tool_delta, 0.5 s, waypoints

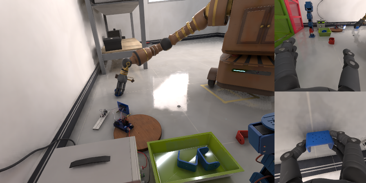R -195 464 914, -39 90 -20, 21 -13 -97, 61, tips 0 -42 145, 23 33 146, 0 36 147, -23 37 146. L 735 356 324, -99 7 -12, -12 10 99, 126, tips 0 76 145, 23 -74 147, 0 -74 147, -23 -74 147. Camera 493, -4 46 88, 100 10 0

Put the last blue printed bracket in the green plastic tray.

R467545427498501497485t500525494i500486497m500484497r500484497 L500501498
